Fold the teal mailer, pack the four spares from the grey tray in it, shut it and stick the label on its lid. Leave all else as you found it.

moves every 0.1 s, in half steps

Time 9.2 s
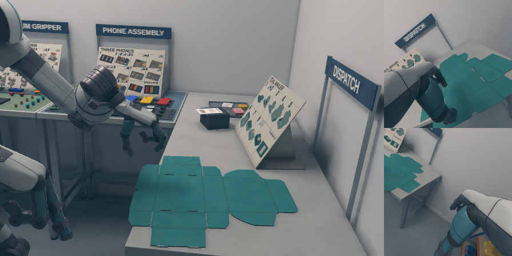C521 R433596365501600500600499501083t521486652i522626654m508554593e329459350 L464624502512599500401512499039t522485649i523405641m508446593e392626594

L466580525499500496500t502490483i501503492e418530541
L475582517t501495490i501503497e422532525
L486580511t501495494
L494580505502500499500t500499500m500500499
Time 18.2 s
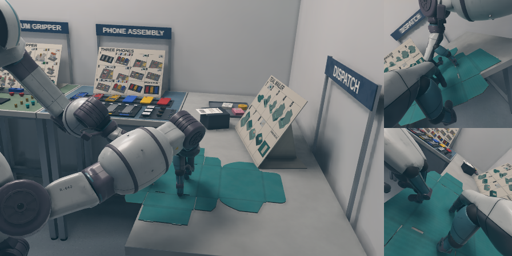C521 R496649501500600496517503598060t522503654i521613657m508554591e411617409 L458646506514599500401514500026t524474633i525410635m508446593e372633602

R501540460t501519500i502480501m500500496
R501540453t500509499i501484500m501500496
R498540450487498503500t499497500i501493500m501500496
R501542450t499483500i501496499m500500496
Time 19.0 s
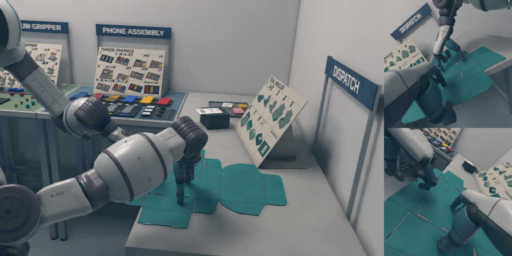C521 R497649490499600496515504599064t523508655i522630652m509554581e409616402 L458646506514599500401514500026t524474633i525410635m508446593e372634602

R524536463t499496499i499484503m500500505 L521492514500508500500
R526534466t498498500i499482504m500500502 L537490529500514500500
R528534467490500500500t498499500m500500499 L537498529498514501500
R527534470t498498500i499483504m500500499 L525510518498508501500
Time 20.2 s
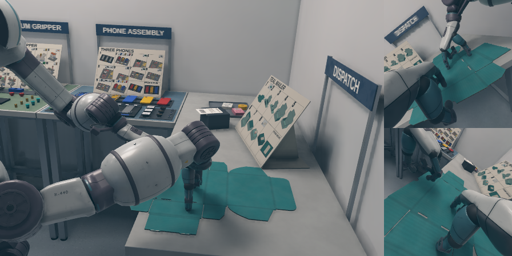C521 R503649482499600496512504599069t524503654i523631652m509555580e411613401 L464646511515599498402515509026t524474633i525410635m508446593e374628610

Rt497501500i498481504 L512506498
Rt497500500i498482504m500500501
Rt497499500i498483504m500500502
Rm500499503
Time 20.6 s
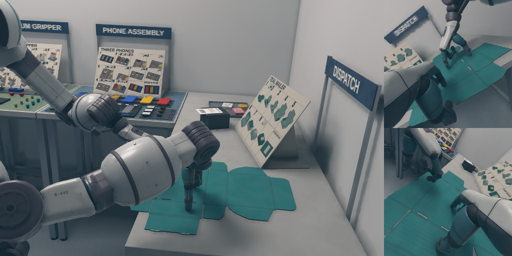C521 R503649482499600496512504599069t524503654i523631652m509555581e411613401 L465646511515599498402515509026t524474633i525410635m508446593e374628610

Rm500499503
Rt497500500i498482504 L504508517500500490500
Rt497501500i498480504m500501500 L499514540497502477500
Rt497502500m500501498 L496520552496504470500
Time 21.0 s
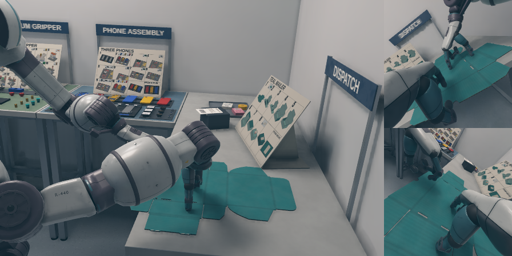C521 R503649482499600496512504599069t525503654i523631652m509554584e411613401 L465647514520598498402520509026t524474633i525410635m508446593e368627615

Rm500501497 L500524551496506467500
L504534533496504467500
Rm500500498 L503542513496502470500e428508512
L508538501498500476500e449514498
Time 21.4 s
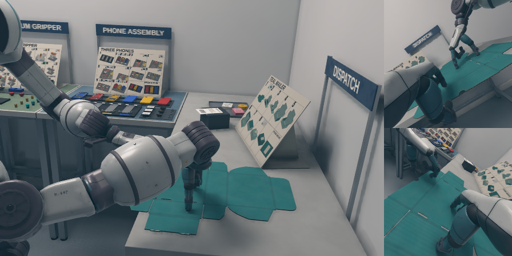C521 R503649482499600496512504599069t524503654i523631652m509556580e411613401 L465652523544590494411545511026t524474633i525410635m508446593e352626623

L516528497499500483500
Rt497501500 L523518497
Ri498481504m500500501 L529510497
L532502498501500507500
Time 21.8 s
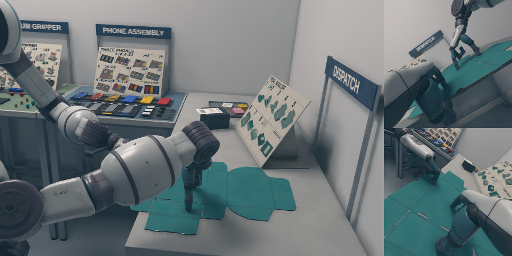C521 R503649482499600496512504599069t524503654i523631652m509555580e411613401 L469655522551586493415551511026t524474633i525410635m508446593e350629621

L527498496501500517500
L523490497503500526500
L516486497504500530500
L513480497505500535500
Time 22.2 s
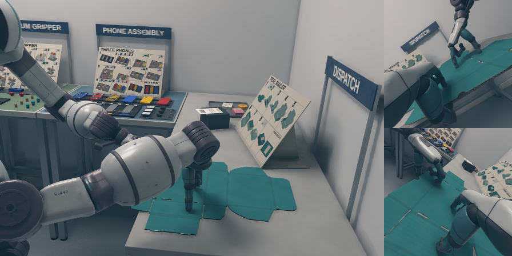C521 R503649482499600496512504599069t524503654i522631652m509555581e411613401 L473654522537593495408537512027t524475633i525410635m508446593e360626621

L513476497505500537500e579472495
L516470495504500533500
L519466495503502523500
L523464497501500514500t500498499
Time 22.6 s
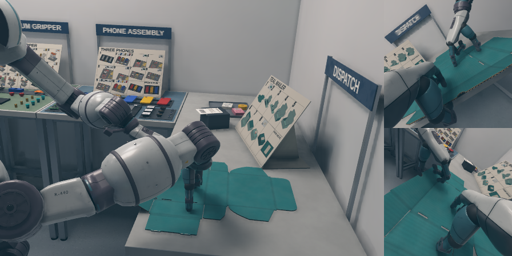C521 R503649482499600496512504599070t524503654i522631652m509555581e411613401 L473649521518598498402518512027t524475634i525410635m508446593e374621619

L529466497
L536474497500500503500
L543484496
L545492495
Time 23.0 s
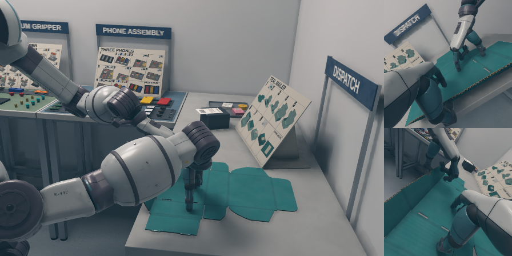C521 R503649482499600496512504599070t523503654i521630652m509555581e411613401 L479643521515599498402515513027t524475634i525410635m508446593e380620617

L545498495t500497498
L543504496e527494489
L546508496
L545512495t500498499
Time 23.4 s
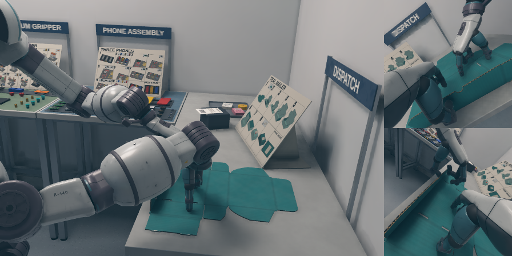C521 R503649482500600496512504599069t523503654i521630652m509555581e411613401 L488642520514599498402514513026t525474633i525410635m508446593e386619614

L542516494
L539518497
L536520497
L530524496
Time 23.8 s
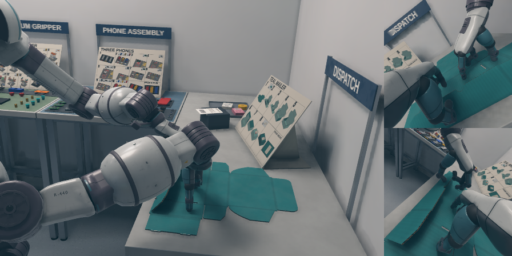C521 R503649482500600496512504599070t523503654i521630652m509555581e411613401 L495644519514599498402514513025t524473633i525410635m508446593e389619610

L526526497t499499500
L524526498
R502534493t499503500 L527528499t500500501
Ri503482504m500500499 L523528499
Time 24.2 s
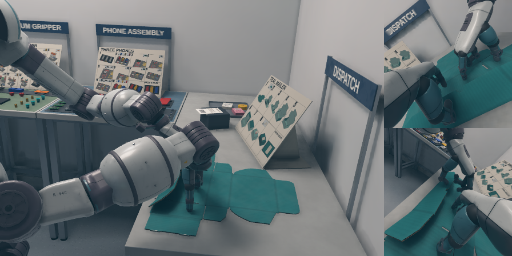C521 R503649482500600496514504599070t522502654i517629651m509555581e411613401 L498646518514599498402514513025t524473631i525410635m508446593e391619608

Ri504482504 L516524500t500501502
Rt499502500 L503492503
Ri504484504m500500501 L489454506t501501503e504482517
Rt499501500i504485504m500500502 L467436517e495476535
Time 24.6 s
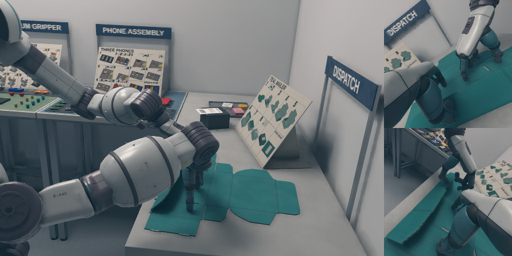C521 R504649482500600497514503599070t523501654i518628651m509555580e411614401 L498641519514599498402514513026t524474633i525410635m508446593e392618609

Rt499500500i504486504m500499503 L444442530
Rt498499500i503487504m500499504 L433464547502504499500
Rm500499504 L438476561502510493500
Ri503487503m500500504 L456490569502518490500t500500499
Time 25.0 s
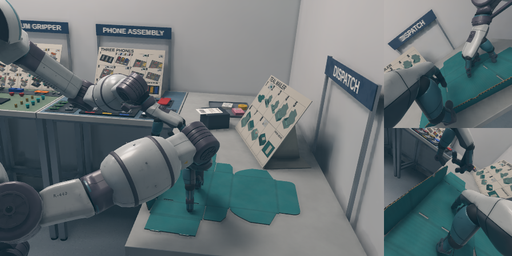C521 R504649482500600496514503599069t523501654i518629652m509554585e411614401 L485630528518598498403518516026t524474634i525410635m508446593e383613622

Rt498501500i503485503 L477502576504524486500
Rt499503500i504483504m500500499 L491508577505528483500e424438593
Ri504484504m500500497 L493512573503528482500e426432586
Rt499502500i504485504m500500497 L495510551501518489500
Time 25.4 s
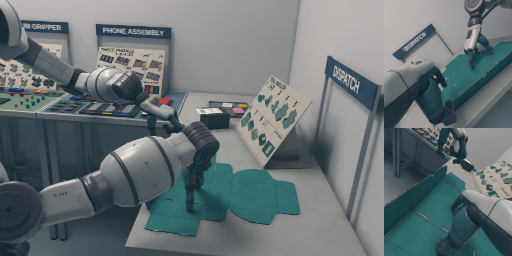C521 R504649482500600497514503599070t523501654i518628652m509554586e411614401 L482630542528596498409527532026t524474633i525410635m508446593e368601641

Rt498500500i503486504 L499508521499508496500
Ri504487504m500500501
Rt499499500i503488503m500500503
Rm500500503
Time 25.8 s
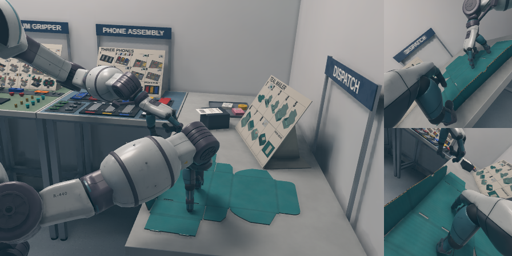C521 R504649482500600496514503599070t523501654i518629652m509554584e411614401 L481630546531595496413531538026t524474633i525410635m508446593e365598644

Rt499499500i503487504m500500502
L504506502
Rt499499500m500500501 L503506503
Rt499501500i504485503
